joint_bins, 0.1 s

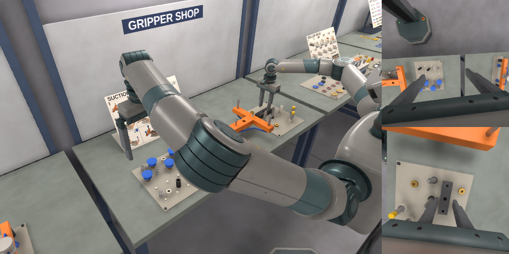R joints 97 53 -104 81 -85 82 -60, 669 -438 65, 0 0 -100, 100 -5 0, 46. L joints -23 132 31 87 128 -92 18, 544 471 376, 0 0 -100, 0 100 0, 128. Torso joints 679. Base. Camera 9 785 887, 59 -55 -59, -69 -73 -2

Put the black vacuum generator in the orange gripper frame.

127 128 128 128 128 127 129 92 128 128 128 128 128 128 128 255 128 128 128 128
